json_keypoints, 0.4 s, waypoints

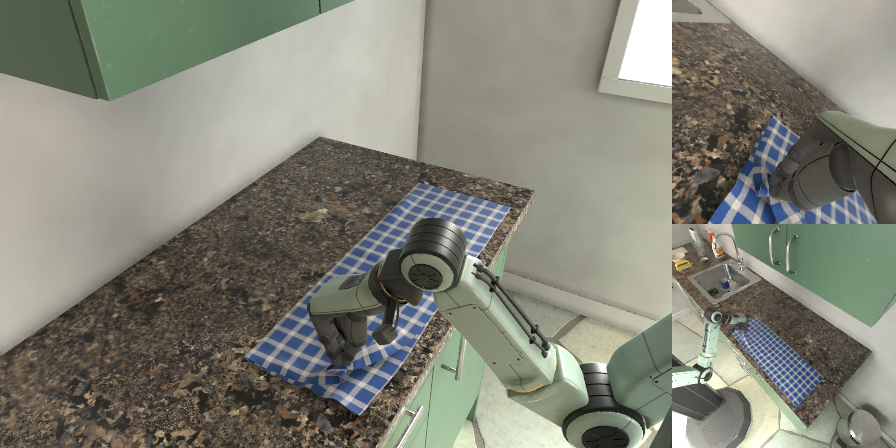R -105 535 50, 0 1 -100, 0 100 1, 0, tips 18 49 149, 27 58 149, 4 61 151, -16 58 146. Camera -571 223 681, 68 46 -57, 54 -84 -3
{"arm": {"points": [-104.0, 533.4, 170.1, -104.6, 524.6, 50.0, -104.5, 544.6, 50.2], "thumb": [17.9, 48.6, 149.1], "index": [26.9, 57.8, 149.3], "middle": [3.5, 61.0, 150.7], "ring": [-15.9, 58.3, 145.6]}}

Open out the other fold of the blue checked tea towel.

{"arm": {"points": [-26.5, 640.1, 234.7, -26.2, 630.3, 114.7, -27.2, 650.4, 114.8], "thumb": [23.2, 83.2, 133.5], "index": [25.6, 39.1, 140.8], "middle": [5.9, 49.4, 144.7], "ring": [-15.9, 58.6, 145.5]}}
